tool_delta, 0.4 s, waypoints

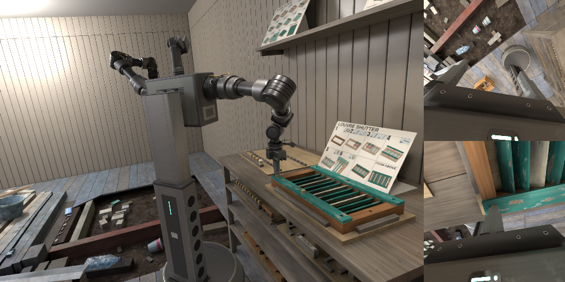R 275 464 1117, 0 100 -1, 30 -1 -95, 0. L -437 94 1870, 0 100 0, 84 0 -54, 110. Base. Camera 560, -3 24 97, 99 11 0

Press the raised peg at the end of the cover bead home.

R507496483501500500515 L501503499500500500500 B500500500
